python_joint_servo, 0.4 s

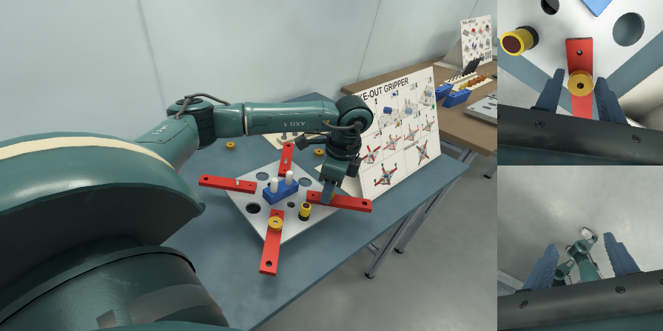R joints 98 97 -94 124 -89 93 -110, 310 -421 167, 0 0 -100, -68 -73 0, 60. L joints 69 47 -71 91 -104 94 154, 498 256 91, -1 0 -100, 93 37 -1, 41. Torso joints 406. Base. Head 50 40. Camera 84 65 523, 49 59 -64, 76 -64 0
right.servo_j([1.707, 1.690, -1.645, 2.163, -1.554, 1.628, -1.922])
right.gripper.move(0.060)
left.servo_j([1.207, 0.816, -1.245, 1.596, -1.812, 1.636, 2.684])
left.gripper.move(0.041)
torso.move(0.406)
base.move(0.000, 0.000, 0.000)
head.move(0.871, 0.699)

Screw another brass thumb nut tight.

left.servo_j([1.206, 0.818, -1.242, 1.598, -1.813, 1.635, 2.701])
left.gripper.move(0.001)
